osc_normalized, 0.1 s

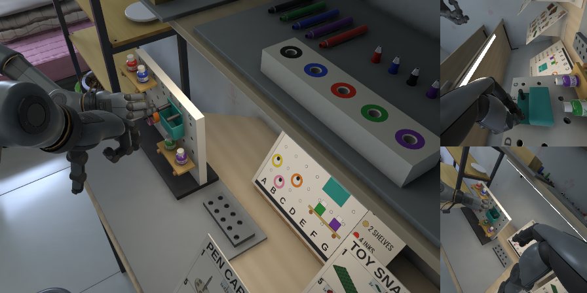R 492 -261 434, 0 0 -100, 87 50 0, 96, tips 17 -13 122, 29 105 124, 6 107 125, -13 40 67. L 658 53 248, 94 10 -31, -25 84 -48, 0, tips 15 -41 123, 24 -49 124, 6 -44 64, -13 -42 57. Camera 476 -727 921, 30 62 -73, 90 -44 0

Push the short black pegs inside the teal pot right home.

[0.000, 0.000, 0.000, 0.000, 0.000, 0.000, -1.00, 0.000, 0.000, 0.000, 0.000, 0.000, 0.000, 0.000, 0.000, 0.000, 0.000, 0.000, 0.000, 0.010, 0.001, 0.001, 0.000, 0.000, 0.000, 1.00, 0.000, 0.000, 0.000, 0.000, 0.000, 0.000, 0.000, 0.000, 0.000, 0.000, 0.000, 0.000]
